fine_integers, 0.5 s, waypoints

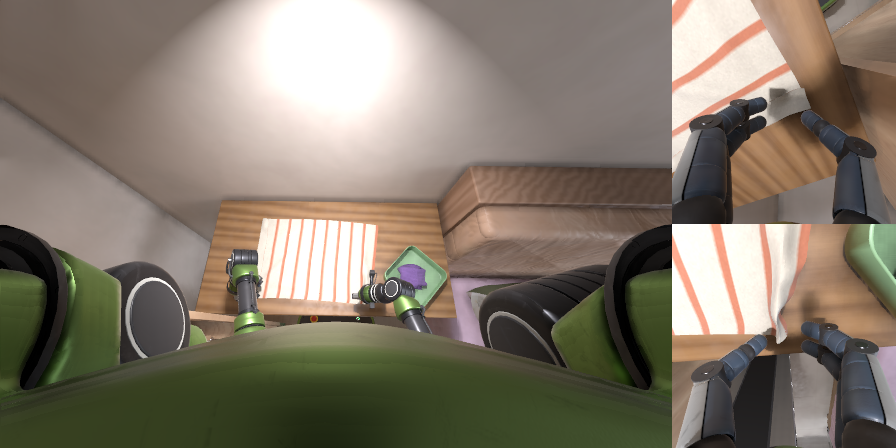R 206 -123 851, 3 -1 -100, -1 -100 1, 37, tips 0 -28 145, 12 27 147, -12 27 147. L 240 338 851, 1 -1 -100, -78 62 -1, 38, tips 0 28 146, 12 -27 147, -12 -27 147. Base. Head 0 66. Camera 90 0 1821, 41 0 -91, 0 -100 0
20559,-12331,85068,31347,-151,512,3735,0,-2777,14549,1152,2681,14678,-1152,2655,14679,24045,33772,85089,-13591,28228,-183,3769,0,2801,14576,1151,-2666,14668,-1152,-2689,14675,0,0,0,-4,11517

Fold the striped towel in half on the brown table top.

21396,-6476,88989,31413,-415,-30,3889,0,-2877,14549,1152,2782,14678,-1151,2825,14681,32354,29705,89562,-20690,21998,-1720,3872,0,2866,14579,1152,-2766,14668,-1151,-2746,14672,10,-5,0,13,11509
